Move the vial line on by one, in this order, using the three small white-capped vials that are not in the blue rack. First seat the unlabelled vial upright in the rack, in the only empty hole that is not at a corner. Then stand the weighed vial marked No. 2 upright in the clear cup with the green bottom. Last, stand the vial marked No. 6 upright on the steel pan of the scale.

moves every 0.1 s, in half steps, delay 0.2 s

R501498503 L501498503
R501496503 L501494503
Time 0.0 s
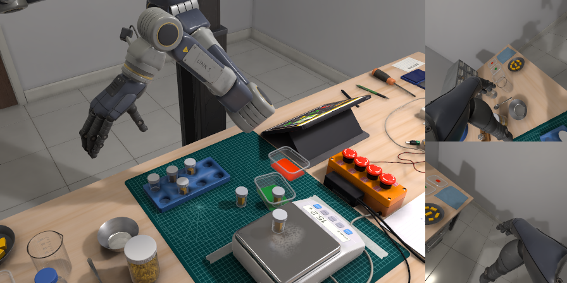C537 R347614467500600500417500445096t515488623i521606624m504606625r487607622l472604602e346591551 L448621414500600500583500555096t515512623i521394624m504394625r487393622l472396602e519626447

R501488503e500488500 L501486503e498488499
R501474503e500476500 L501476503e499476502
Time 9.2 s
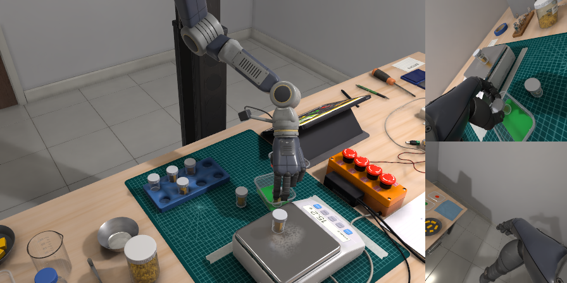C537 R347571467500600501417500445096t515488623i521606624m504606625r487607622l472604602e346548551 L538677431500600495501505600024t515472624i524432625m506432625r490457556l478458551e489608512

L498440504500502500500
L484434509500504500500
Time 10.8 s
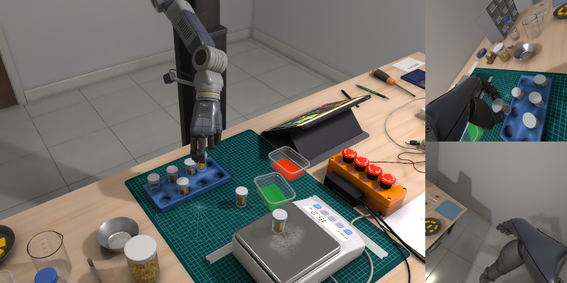C537 R347571467500600500417500445096t515488623i521606624m504606625r487607622l472604602e346548551 L489663449500600495511505599024t515472624i524432625m506432625r490457556l478458551e465589544

hold
hold
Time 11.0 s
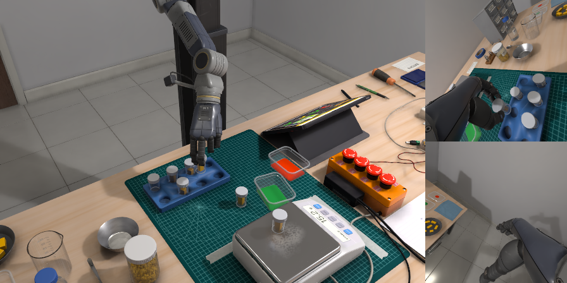C537 R347570467500600500417500445096t515488623i521606624m504606625r487607622l472604602e346548551 L489663448499600495511505599024t515472624i524432625m506432625r490457556l478458551e466589543

L502518501
L502538501e493514487
L502544501e493516484
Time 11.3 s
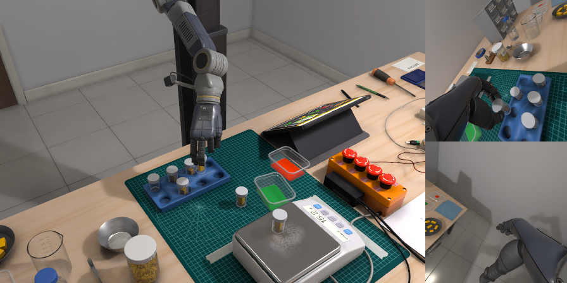C537 R347570467500600500417500445096t515488623i521606624m504606625r487607622l472604602e346548551 L489664448499600495511505599024t515472624i524432625m506432625r490457556l478458551e466590543

L502538501e500512488
L500528500
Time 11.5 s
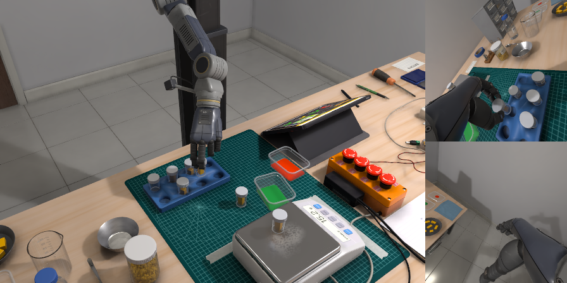C537 R347571467500600500417500445096t515488623i521606624m504606625r487607622l472604602e346548551 L489669449499600495511505599024t515472624i524432625m506432625r490457556l478458551e465591541

L500518500
L502512501
